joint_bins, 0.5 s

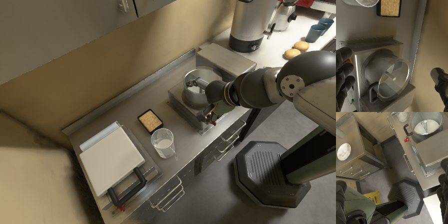R joints 39 95 54 144 -84 68 -113, 235 -238 616, 44 52 -73, 44 -84 -32, 126, tips 0 -75 145, 23 74 147, 0 74 147, -23 74 147. L joints 98 50 -91 109 -53 -3 -76, 630 111 371, 47 -47 -75, 53 -53 66, 110, tips 0 65 145, 23 -62 147, 0 -62 147, -23 -62 147. Torso joints 912. Camera 645 444 781, 17 -56 -81, -98 -12 -13

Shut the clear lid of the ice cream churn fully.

done
